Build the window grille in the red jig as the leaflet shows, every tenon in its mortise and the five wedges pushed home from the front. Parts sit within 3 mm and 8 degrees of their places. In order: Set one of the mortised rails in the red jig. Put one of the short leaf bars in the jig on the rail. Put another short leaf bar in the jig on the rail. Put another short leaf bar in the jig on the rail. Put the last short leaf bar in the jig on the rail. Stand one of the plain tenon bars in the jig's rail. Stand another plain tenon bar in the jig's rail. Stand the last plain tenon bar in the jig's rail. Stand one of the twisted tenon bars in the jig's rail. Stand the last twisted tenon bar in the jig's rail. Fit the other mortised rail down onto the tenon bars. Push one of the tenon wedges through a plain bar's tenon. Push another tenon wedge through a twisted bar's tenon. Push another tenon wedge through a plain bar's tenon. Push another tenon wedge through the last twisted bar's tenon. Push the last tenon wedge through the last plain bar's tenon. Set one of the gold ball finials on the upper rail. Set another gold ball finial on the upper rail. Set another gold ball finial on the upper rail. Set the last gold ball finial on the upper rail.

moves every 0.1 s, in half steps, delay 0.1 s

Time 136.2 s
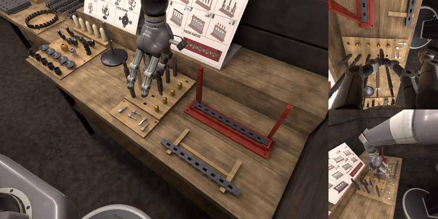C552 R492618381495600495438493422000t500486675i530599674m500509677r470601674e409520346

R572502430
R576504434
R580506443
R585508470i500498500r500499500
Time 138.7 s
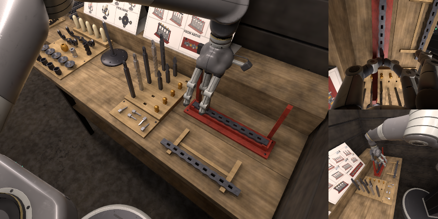C552 R533630371494600495438492422000t500486675i530594676m500509677r470594676e446533350

R500508503
R500508503
R500508500498500501500
R500508500
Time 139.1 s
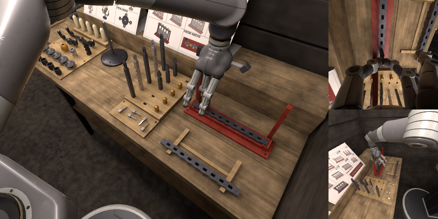C552 R533632372495600494438492422000t500486675i530594676m500509677r470594676e446534350

R500508500
R498510501499500498500
R498510501
R500500500
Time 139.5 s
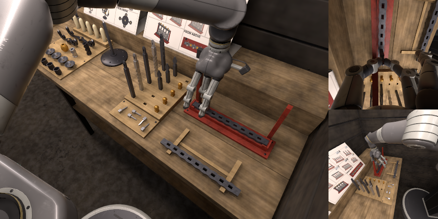C552 R533634372495600493438491422000t500486675i530594676m500509677r470594676e446536351

hold
hold
hold
hold
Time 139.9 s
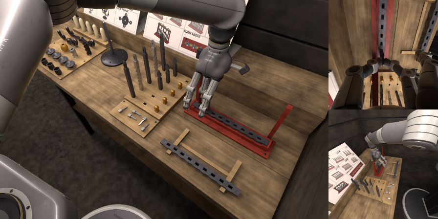C552 R533634372495600493438491422000t500486675i530594676m500509677r470594676e446536351

hold
Rm500468481
Rt500510496m500484493
R500498500t500499500m500499500
R500496500t500498500m500501500
R500494500t500497500m500502500
R500482500t500497499m500503499
R499466498t500494500i500510495m500508500r500510495
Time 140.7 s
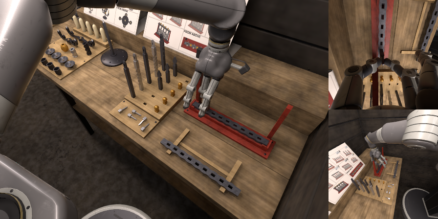C552 R533634372495600493438491422004t500484675i530594676m500511678r470594676e446535351

R500442497t500495500i500516491r500516492
R499420498t500497501i500522488r500522488
R494406505i500517490r500516490
R479406516i500512492r500514490
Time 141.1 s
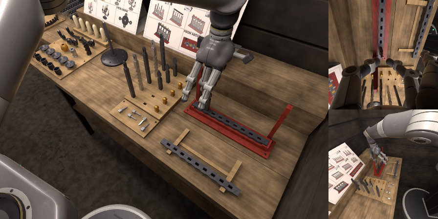C552 R533622371495600493438492422016t500479675i530608669m500518678r470609669e445529348

R455426537i500509493r500509492
R433452557r500507494
R417482566501500502500i500505496
R413502567
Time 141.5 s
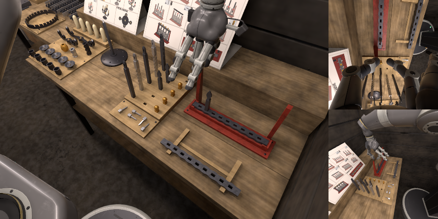C552 R524605379495600493438492422017t500479676i530623659m500519678r470622659e437521346

R414516566500500500500r500501499
R414526566
R415536563
R420542557503500500500
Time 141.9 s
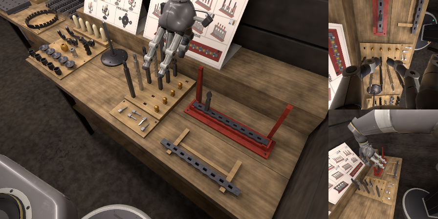C552 R505608393495600494437492422017t500479676i530624657m500519678r470624657e424523348

R434554548e455536517
R448562540
R471560525
R489548509
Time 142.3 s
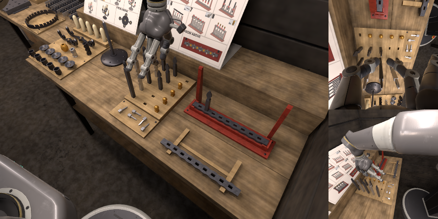C552 R489620404495600494437493422017t500479676i530624657m500519678r470624657e414530352

R497530500
R500516497
R500508500
hold
